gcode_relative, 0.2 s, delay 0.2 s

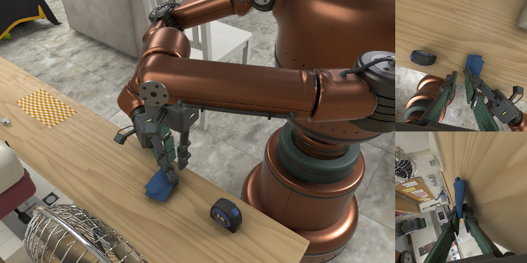R 597 -205 777, 41 86 -29, -12 -26 -96, 10. L 608 -170 890, -1 0 -100, 4 -100 0, 22. Camera 971 173 1466, -56 -43 -71, -61 80 -1

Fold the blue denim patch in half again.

T1 G91 G1 X0.1 Y-0.3 Z-0.1 A0.0 B0.0 C0.0 S9.8
T2 G91 G1 X4.8 Y-14.5 Z-10.8 A0.1 B-0.1 C-6.8 S22.1
